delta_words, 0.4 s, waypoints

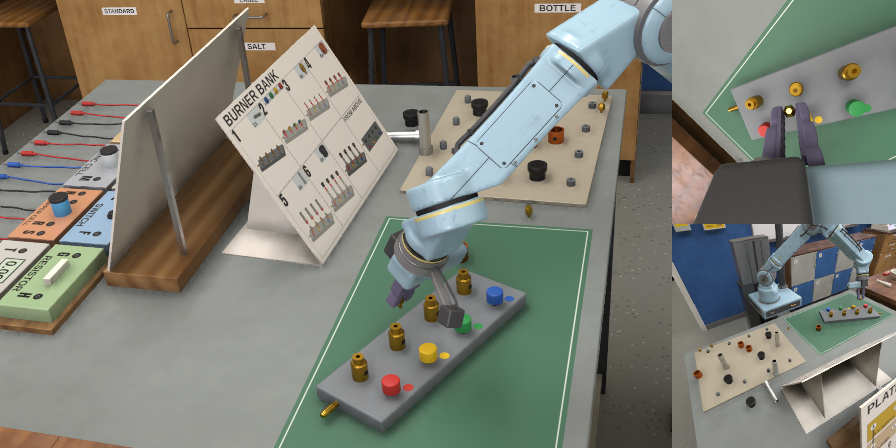R 2 733 1008, -36 88 30, 76 9 64, 12. Base. Camera 860, -6 52 85, 99 11 0

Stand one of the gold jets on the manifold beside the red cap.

R left 45 down 3 near 37 tipaway 14 ccw 5 tipleft 6 close 6
